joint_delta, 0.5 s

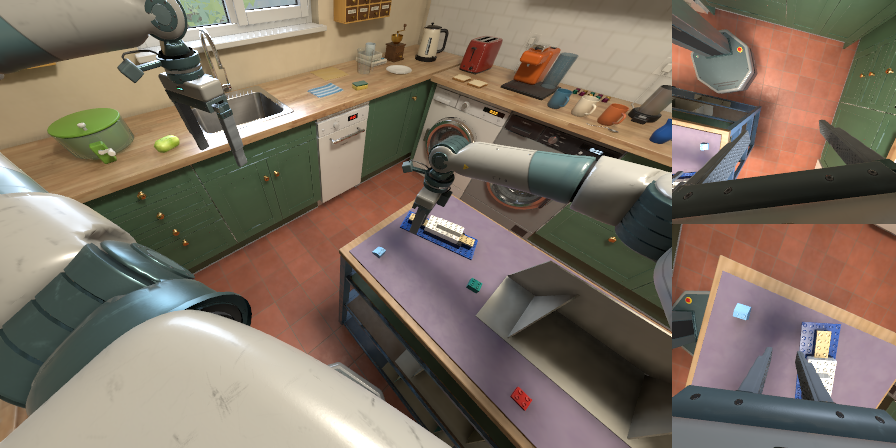R joints 90 6 -106 77 -86 74 -12, 643 47 967, 0 0 -100, 99 -13 0, 43. L joints 13 106 -2 116 108 -92 25, 400 543 1204, 0 0 -100, 0 100 0, 128. Torso joints 807. Base. Camera 121 42 1527, 54 32 -78, 51 -86 0

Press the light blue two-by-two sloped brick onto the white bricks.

R479437484582458476733500 L499500501500500501501500 B500500500
